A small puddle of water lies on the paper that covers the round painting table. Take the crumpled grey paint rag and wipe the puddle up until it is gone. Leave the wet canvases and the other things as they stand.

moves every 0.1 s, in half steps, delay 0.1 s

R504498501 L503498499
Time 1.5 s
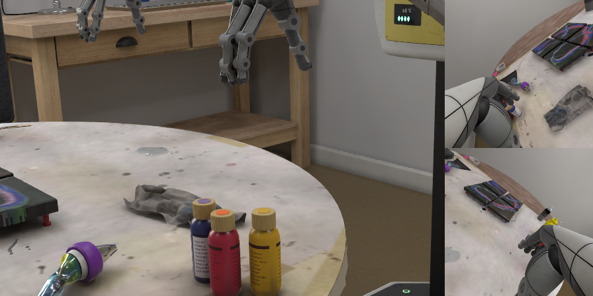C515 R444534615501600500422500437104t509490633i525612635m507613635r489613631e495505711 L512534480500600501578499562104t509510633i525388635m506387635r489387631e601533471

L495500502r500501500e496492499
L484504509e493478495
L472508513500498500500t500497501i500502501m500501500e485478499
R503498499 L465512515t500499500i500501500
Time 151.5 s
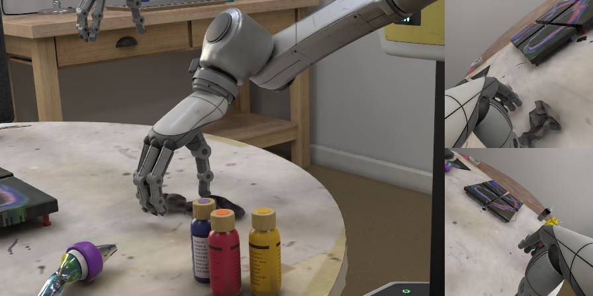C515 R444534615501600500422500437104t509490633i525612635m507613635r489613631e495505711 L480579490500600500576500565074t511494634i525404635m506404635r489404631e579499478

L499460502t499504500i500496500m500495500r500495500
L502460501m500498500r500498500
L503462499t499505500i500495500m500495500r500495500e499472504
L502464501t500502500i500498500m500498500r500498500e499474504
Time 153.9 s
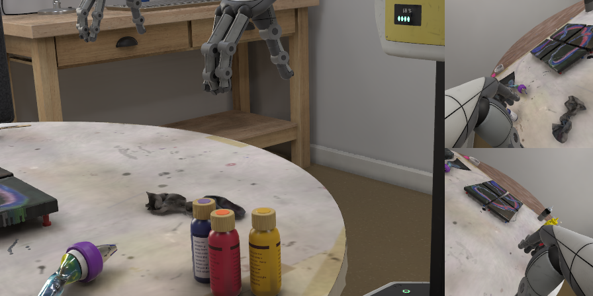C515 R444534615501600500422500437104t509490633i525612635m507613635r489613631e495505711 L508536482500600500578500563104t509510633i525390636m507388635r488387631e609471467

L524486492500500500500e520486499
L510494497
hold
hold
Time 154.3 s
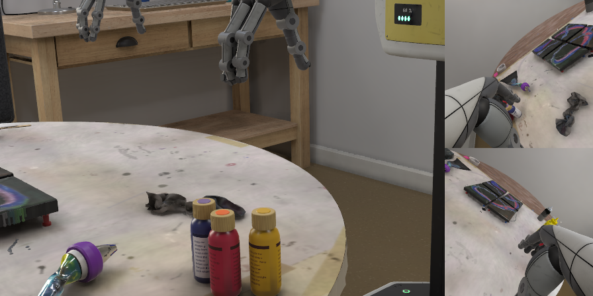C515 R444534615501600500422500437104t509490633i525612635m507613635r489613631e495505711 L511534481500600500578500563104t509510633i524392636m507387635r488386631e615468466

hold
hold
hold
hold
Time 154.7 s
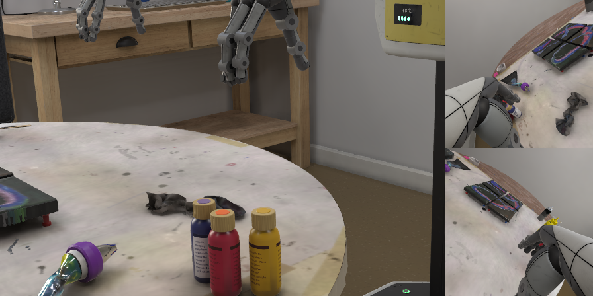C515 R444534615501600500422500437104t509490633i525612635m507613635r489613631e495505711 L511534481500600500578500563104t509510633i524392636m507387635r488386631e615468466

hold
hold
hold
hold
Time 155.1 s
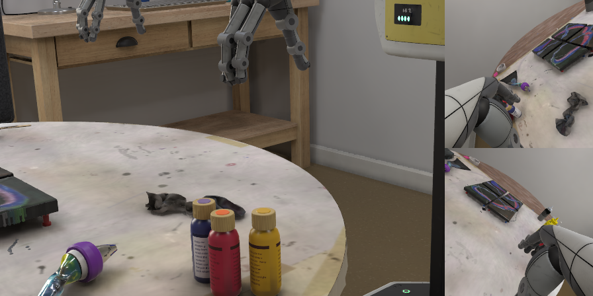C515 R444534615501600500422500437104t509490633i525612635m507613635r489613631e495505711 L511534481500600500578500563104t509510633i524392636m507387635r488386631e615468466

hold
hold
hold
hold
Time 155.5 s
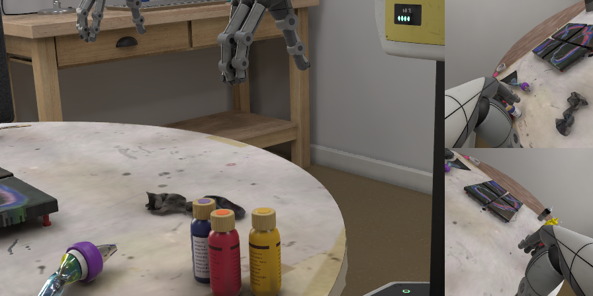C515 R444534615501600500422500437104t509490633i525612635m507613635r489613631e495505711 L511534481500600500578500563104t509510633i524392636m507387635r488386631e615468466

hold
hold
hold
hold
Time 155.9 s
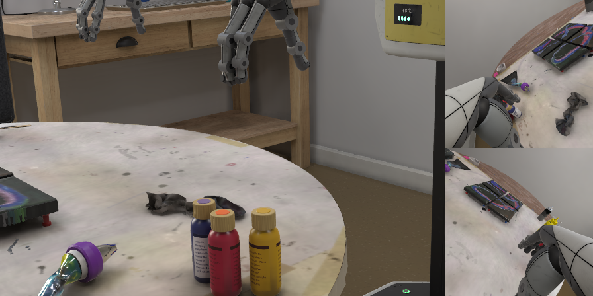C515 R444534615501600500422500437104t509490633i525612635m507613635r489613631e495505711 L511534481500600500578500563104t509510633i524392636m507387635r488386631e615468466

done
